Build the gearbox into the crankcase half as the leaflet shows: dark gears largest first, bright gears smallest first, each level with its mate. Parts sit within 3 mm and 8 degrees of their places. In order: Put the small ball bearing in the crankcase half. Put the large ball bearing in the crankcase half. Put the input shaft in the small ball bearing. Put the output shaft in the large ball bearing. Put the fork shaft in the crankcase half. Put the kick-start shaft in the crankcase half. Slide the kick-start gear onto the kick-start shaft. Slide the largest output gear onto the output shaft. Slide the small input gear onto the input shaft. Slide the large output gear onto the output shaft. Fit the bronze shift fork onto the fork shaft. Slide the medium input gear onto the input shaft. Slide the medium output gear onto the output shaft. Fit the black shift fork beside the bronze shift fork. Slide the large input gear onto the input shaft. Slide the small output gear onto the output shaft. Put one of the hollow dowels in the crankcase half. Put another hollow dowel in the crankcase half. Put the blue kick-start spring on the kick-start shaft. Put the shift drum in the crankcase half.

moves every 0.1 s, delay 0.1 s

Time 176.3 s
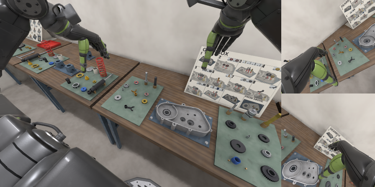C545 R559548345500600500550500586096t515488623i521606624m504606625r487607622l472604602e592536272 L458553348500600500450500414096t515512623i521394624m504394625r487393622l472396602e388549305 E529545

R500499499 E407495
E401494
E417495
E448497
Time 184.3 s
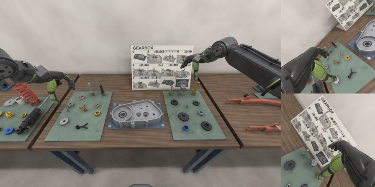C543 R569591387505599513457490590096t515488623i521606624m504606625r487607622l472604602e610556292 L421587339500600499481499402077t515499625i524407626m507409625r490460566l479461560e374529252 E500543

R485511485496486501500 L515523528501505500500t500491500i500508500m500505500
R485513485497485501500 L515525528501505500500t500497500i500503500m500505500
R485513484497485500500 L515527527501505499500t500497500i500508500m500505500
R485512484497485500500 L514528526501505499500t499497500i500503500m500505500
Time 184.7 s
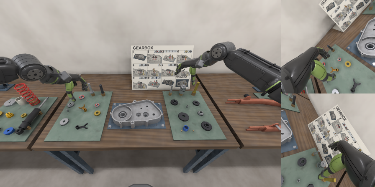C543 R562596380502600508438495579096t515488623i521606624m504606625r487607622l472604602e610559291 L427598351500600499473499404063t516492625i523414626m506415625r490460566l479461560e381526267 E500543

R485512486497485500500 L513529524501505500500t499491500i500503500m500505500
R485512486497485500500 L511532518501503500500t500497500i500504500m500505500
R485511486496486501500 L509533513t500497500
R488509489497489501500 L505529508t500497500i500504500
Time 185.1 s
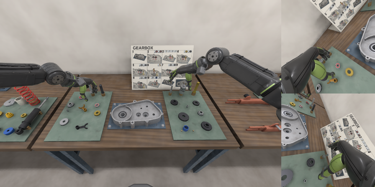C543 R555602373501600504422498562096t515488623i521606624m504606625r487607622l472604602e609563292 L433612362500600499467499406052t515487625i523419626m506421625r490460566l479461560e389529281 E500543

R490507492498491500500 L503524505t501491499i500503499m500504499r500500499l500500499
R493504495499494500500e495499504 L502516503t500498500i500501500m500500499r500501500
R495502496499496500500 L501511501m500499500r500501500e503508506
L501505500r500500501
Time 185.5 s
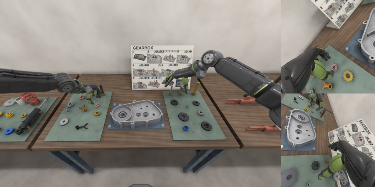C543 R551606370500600501414500551096t515488623i521606624m504606625r487607622l472604602e607564293 L434623364500600499467499406043t515481624i523423625m506425625r490460566l478461559e393533287 E500543

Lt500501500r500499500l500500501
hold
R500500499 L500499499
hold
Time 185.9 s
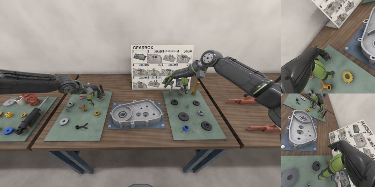C543 R550605369500600500413500549096t515488623i521606624m504606625r487607622l472604602e607564294 L435624365500600499467500406047t515484625i523422626m506423625r490460566l478461560e393534288 E500543

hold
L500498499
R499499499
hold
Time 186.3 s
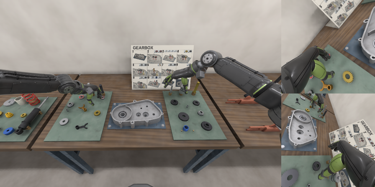C543 R550606369500600500413500549096t515488623i521606624m504606625r487607622l472604602e607564294 L434624365500600499467500406047t515484625i523422626m506423625r490460566l478461560e393535288 E500543

hold
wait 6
L500492496
L499484493
L496475490
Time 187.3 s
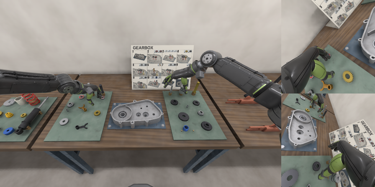C543 R550606369500600500413500549096t515488623i521606624m504606625r487607622l472604602e607564294 L434623364500600499467500406047t515484625i523422626m506423625r490460566l478461560e392534287 E500543

L494469489
L492469486
L489473483
L484478482
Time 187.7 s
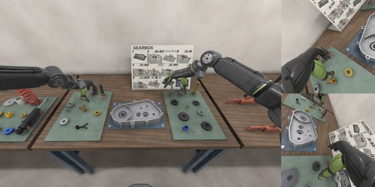C543 R550606369500600500413500549096t515488623i521606624m504606625r487607622l472604602e607564294 L432611360500600500467500406047t515484625i523422626m506423625r490460566l478461560e387529279 E500543

L481480481
L480479479
L482479479
L485482482
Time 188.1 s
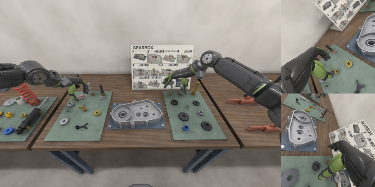C543 R550606370500600500413500549096t515488623i521606624m504606625r487607622l472604602e607565294 L424602352500600500467500406047t515484625i523422626m506423625r490460566l478461560e379529266 E500543

L488486486
L491490490
L494493494
L497496497
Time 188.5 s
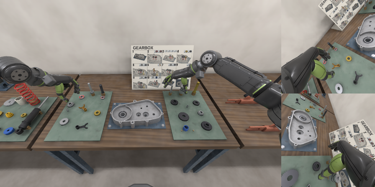C543 R550606370500600500413500549096t515488623i521606624m504606625r487607622l472604602e607565294 L418596346500600500467500406047t515484625i523422626m506423625r490460566l478461560e375532257 E500543

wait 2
L501499499
hold
R501499499
L500499499
L498498499
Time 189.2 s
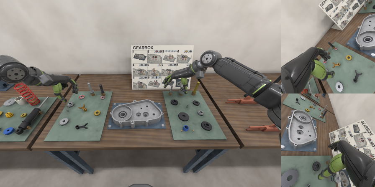C543 R550606370500600500413500549096t515488623i521606624m504606625r487607622l472604602e607565294 L417595345500600499467500406047t515484625i523422626m506423625r490460566l478461560e374533256 E500543

L494498498501499500500
L490497498501497500500
L486497497501496500500
L483496496501495501500e497501490
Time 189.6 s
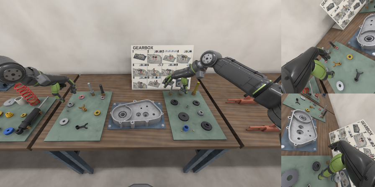C543 R550606370500600500413500549096t515488623i521606624m504606625r487607622l472604602e607565294 L415595345500600500469500405047t515484625i523422626m506423625r490460566l478461560e373534255 E500543

L480496495501495501500
L478497494501494500500e495504487
L475499493500493500500
L475499493501493499500e495508486
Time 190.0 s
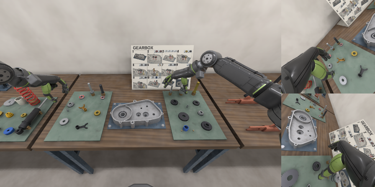C543 R550606370500600500413500549096t515488623i521606624m504606625r487607622l472604602e607564294 L406594343500600502477502403047t515484625i523422626m506423625r490460566l478461560e371536249 E500543

L476501492501493499500
L477502491500493499500e496514486
L479505491500493497500e496514487
L482506492500493497500
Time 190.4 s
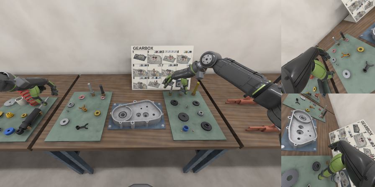C543 R547606371500600500413500549096t515488623i521606624m504606625r487607622l472604602e605564296 L393594340502600503488503401047t515484625i523422626m506423625r490460566l478461560e367542242 E500543

L487509494500494497500e497520492
L492513495499495496500
L497512497499497495500e499523498
Re500496500 L502512500499498495500e499526502
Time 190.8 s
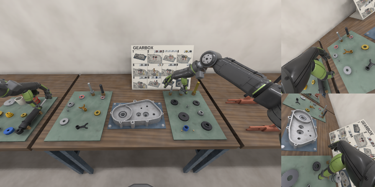C543 R550606370500600500413501549096t515488623i521606624m504606625r487607622l472604602e607565294 L389599338508600503497503400047t515484625i523422626m506423625r490460566l478461560e367551238 E500543

L508514502499499496500e500527506
L513511507499501496500e502523511
L519512510499503496500e503525515
L523509511499503497500e504522518
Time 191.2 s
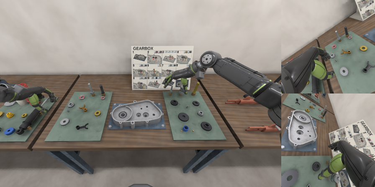C543 R548606371500600500413500549096t515488623i521606624m504606625r487607622l472604602e605563296 L390605340515599501499502400047t515484625i523422626m506423625r490460566l478461560e366562241 E500543

L526505513500504498500e506519521
L529502514500505499500e507515524
L530500515500506501500e508511526
L531498515500507502500e508508527
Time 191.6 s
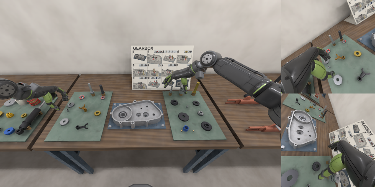C543 R547605371500600500413500549096t515488623i521606624m504606625r487607622l472604602e605563296 L401608346519598499492501400047t515484625i523422626m506423625r490460566l478461560e368570250 E500543

L531494515500507502500e509503527
L529493514501507503500e509501526
L527491513501506504500e509498524
L526490511501506504500e509497523
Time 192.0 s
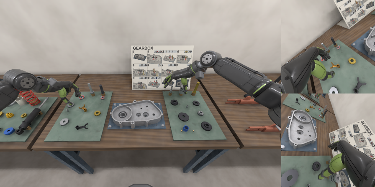C543 R550606370500600500413500549096t515488623i521606624m504606625r487607622l472604602e607564294 L416608353515599497481500402047t515484625i523422626m506423625r490460566l478461560e374573261 E500543

L523489510502506504500e509494521
L520490509502505505500e508493519
L518489508502504505500
L515490506501504504500e507493515
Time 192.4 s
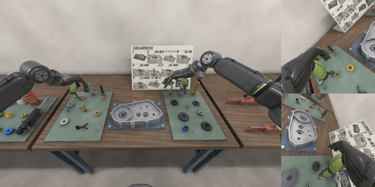C543 R550606370500600500413500549096t515488623i521606624m504606625r487607622l472604602e607564294 L426604358508600498473500404047t515484625i523422626m506423625r490460566l478461560e377570271 E500543

L512491505501503504500
L510492504501503503500e505493510
L507494502501502502500
L504496501501501502500
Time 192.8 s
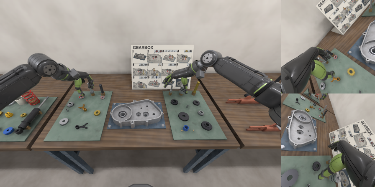C543 R550606370500600500413500549096t515488623i521606624m504606625r487607622l472604602e607564294 L431600360502600499468500405047t515484625i523422626m506423625r490460566l478461560e380567276 E500543

hold
L501498499
hold
hold
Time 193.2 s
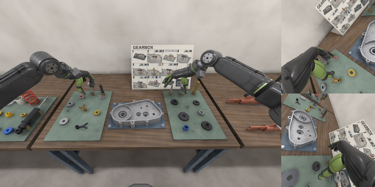C543 R550605369500600500413500549096t515488623i521606624m504606625r487607622l472604602e607564294 L432599361500600500467500406047t515484625i523422626m506423625r490460566l478461560e381566277 E500543

L500499499
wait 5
L501504500500498502500t500507500i500493500m500493500
L503510502500497505500t500506500i500495500m500494500
L504516504500495508500t500513500i500488500m500487500
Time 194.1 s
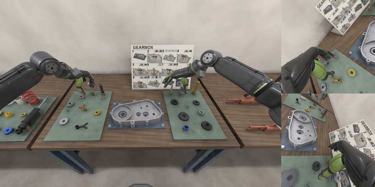C543 R550605369500600500413500549096t515488623i521606624m504606625r487607622l472604602e607564294 L432600361499600500468499405050t515485625i523421626m506421625r490460566l478461560e381566277 E500543

L504520506500494510500t500505500i500496500m500495500
L504522505500493511500t500514499i500486499m500486500
L505521504500493510500t500507499i500493499m500493500
L505521504500495509500t500516498i500484498m500485500
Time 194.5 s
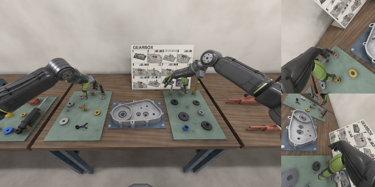C543 R550605370500600500413500549096t515488623i521606624m504606625r487607622l472604602e607564294 L433608364485599499477495403073t515497625i524410626m506409625r490460566l478461560e385569283 E500543

L504522504500496507500
L503523504i500493499e508506507
L502523504500499501500
L500519503m500499500
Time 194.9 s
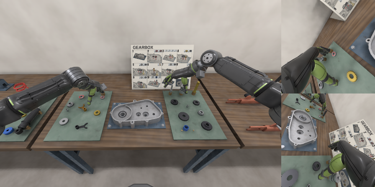C543 R550605369500600500413500549096t515488623i521606624m504606625r487607622l472604602e607564294 L434619366475597497483493402096t515512623i524394624m507395626r490460566l478461560e389572287 E500543

L500515501
L500510501
L501506501
L501503500
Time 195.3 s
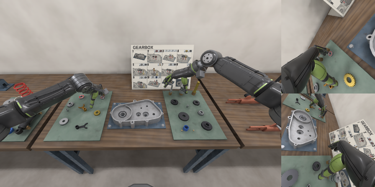C543 R550605369500600500413500549096t515488623i521606624m504606625r487607622l472604602e607564294 L434626367475597497484493402096t515513623i524394624m507394626r490460566l478461560e391575287 E500543

hold
hold
hold
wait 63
L499501498
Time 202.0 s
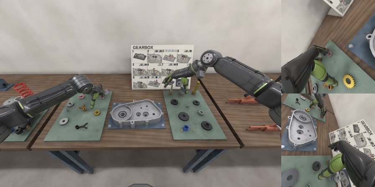C543 R550605369500600500413500549096t515488623i521606624m504606625r487607622l472604602e607564294 L434627367475597497484493402096t515512623i524394624m507394626r490460566l478461560e391575287 E500543

L497503497
L497503498
L499502498
L500502498
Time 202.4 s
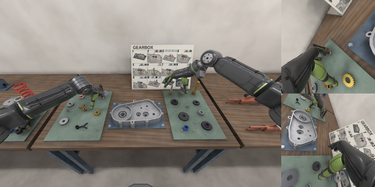C543 R550605369500600500413500549096t515488623i521606624m504606625r487607622l472604602e607564294 L434628367475597497484493402096t515512623i524394624m507394626r490460566l478461560e390576287 E500543

L500502499
L500501499
L501501499
hold
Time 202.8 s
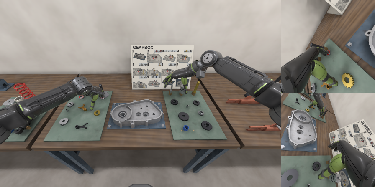C543 R550605369500600500413500549096t515488623i521606624m504606625r487607622l472604602e607564294 L434630367475597497484493402096t515512623i524394624m507394626r490460566l478461560e390576287 E500543

hold
hold
hold
hold
hold
Li501500500
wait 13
Li500500499
hold
Li500501500
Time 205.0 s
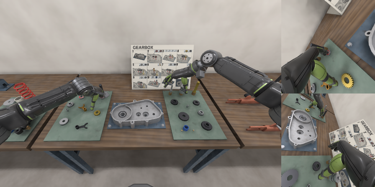C543 R550605370500600500413500549096t515488623i521606624m504606625r487607622l472604602e607564294 L434630367475597497484493402096t515512623i524395624m507394626r490460566l478461560e390576287 E500543

Li500504502
Li500506502
hold
hold
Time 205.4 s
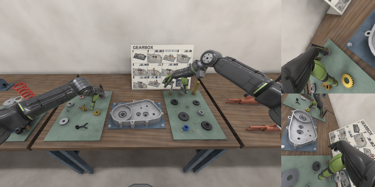C543 R550605370500600500413500549096t515488623i521606624m504606625r487607622l472604602e607564294 L434630367475597497484493402096t515512623i524398625m507394626r490460566l478461560e390576287 E500543

Li500503501
hold
Li500504501
hold
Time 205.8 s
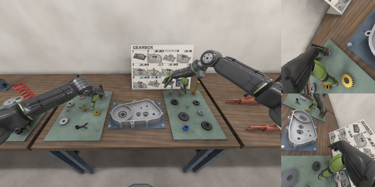C543 R550605369500600500413500549096t515488623i521606624m504606625r487607622l472604602e607564294 L434630367475597497484493402096t515512623i523401626m507394626r490460566l478461560e390576287 E500543

hold
Li500503501
hold
hold
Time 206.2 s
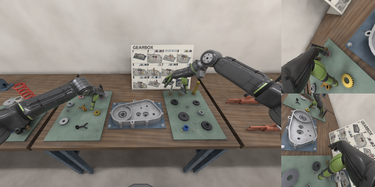C543 R550605369500600500413500549096t515488623i521606624m504606625r487607622l472604602e607564294 L434630367475597497484493402096t515513623i523403627m507394626r490460566l478461560e390576287 E500543

Li500501500
Li500499500
hold
Li500498499
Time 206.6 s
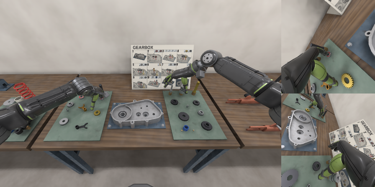C543 R550605369500600500413500549096t515488623i521606624m504606625r487607622l472604602e607564294 L434630367475597497484493402096t515513623i523404627m507394626r490460566l478461560e390576287 E500543

hold
Li500497499
Li500499500
hold
